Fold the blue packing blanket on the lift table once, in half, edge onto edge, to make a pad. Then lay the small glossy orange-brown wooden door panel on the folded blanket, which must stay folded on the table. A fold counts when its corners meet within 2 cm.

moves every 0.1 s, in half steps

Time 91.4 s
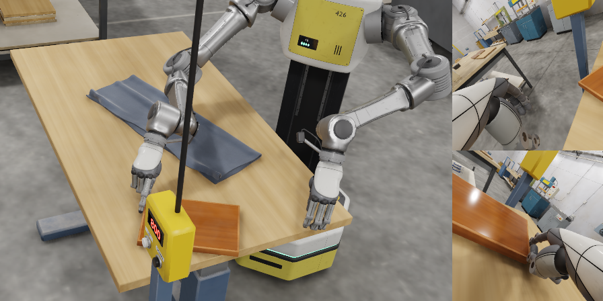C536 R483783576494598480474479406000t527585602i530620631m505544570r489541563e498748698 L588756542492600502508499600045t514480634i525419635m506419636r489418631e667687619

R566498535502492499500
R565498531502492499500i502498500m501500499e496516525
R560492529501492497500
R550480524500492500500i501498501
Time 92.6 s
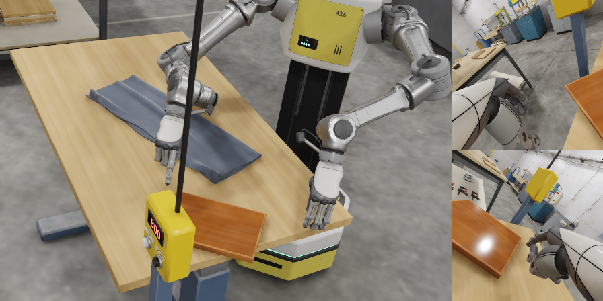C536 R496764583496598480479479404000t527585602i531619631m506544570r489541563e492745702 L588756542492600502508499600045t514480634i525419635m506419636r489418631e667687619

hold
R503498501
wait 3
R502498499
hold
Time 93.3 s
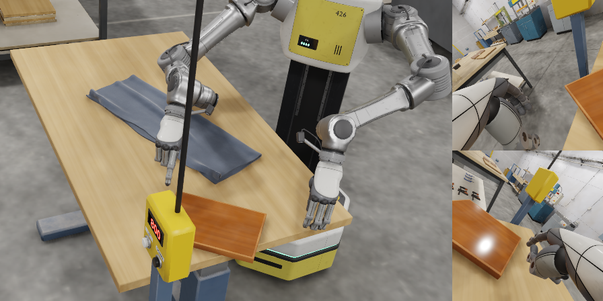C536 R496764583496598480480479404000t527585602i531619631m506544570r489541563e492745702 L588756542492600501508499600045t514480634i525419635m506419636r489418631e667687619

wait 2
Rt499498503
Rt496485516i498498502m500496510r500498505
Rt489451533i496496503m500509540r500498529
Rt485423529i495494503m500545561r499521558
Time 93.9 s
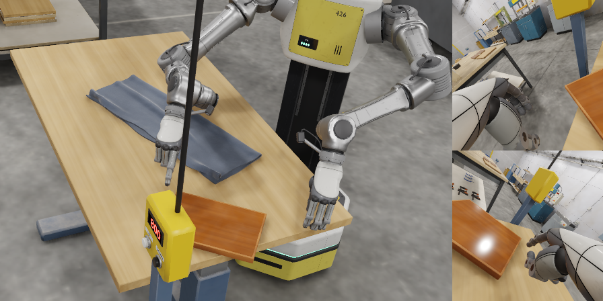C536 R496764583496598480480479404000t522567621i529617633m504540586r489537574e492745702 L588756542492600502508499600045t514480634i525419635m506419636r489418631e667687619

R501496502t487426513m503569550r499559559
Rt492452499i498497501m501556521r500564535
Rt497478496i499499501m500528502r501542508
Rm499509499r501520498
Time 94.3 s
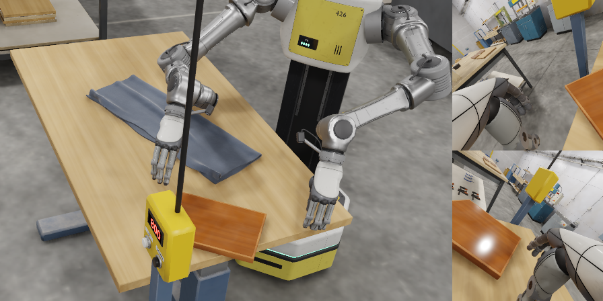C536 R496764583496598480480479404102t509492634i525613635m507609636r489601633e492745702 L588756542492600502508499600045t514480634i525419635m506419636r489418631e667687619

Rr500512498
R500500496502502499500t500502501i500494501m500495500r500498499 L495504504
R497504482505506496500t501506501i500490501m500491500r500490500 L481514507
R491510465510510492500t501510501i500489500m500489500r500488500 L463526510
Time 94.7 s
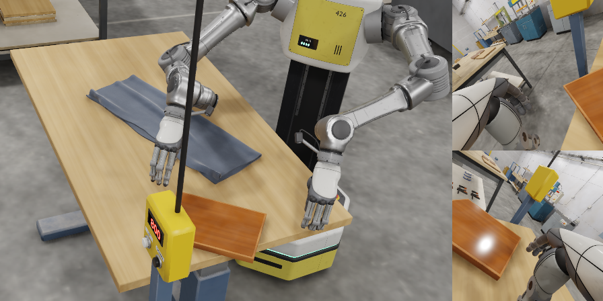C536 R496764581497598481478481404098t509492634i525606636m506606635r489604631e493744700 L587757542492600502508499600045t514480634i525419635m506419636r489418631e665688619

R487516447515512488500t501509500i500490499m500490500r500490500 L447538511
R486518439517514487500i500491500m500490500r500490500 L437546515
R486516439517516487500i500491500m500489500r500490500 L435544516500502500500e426540513
R488512451514514491500t501502499i500490500m500489500r500490500 L445536514e434530516
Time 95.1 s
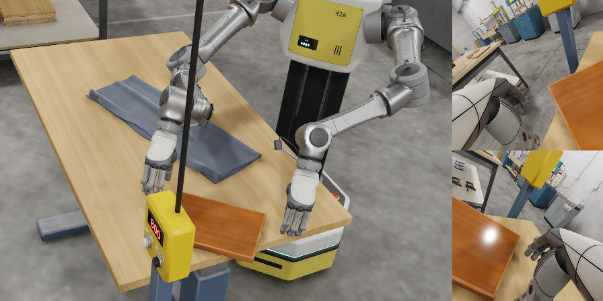C536 R493769569505600493467495406075t511502634i525593636m506593635r489590631e502736684 L574766544492600502508498600045t514480634i525419635m506418636r489418631e653695620

R493508464511510494500t501506500i500489500m500489500r500495500 L462526512
R497502480506508498500t501509500i500495500m500495500r500495500 L478514510
Rt502510500i500496500m500496500
Rt502511500 L501498502
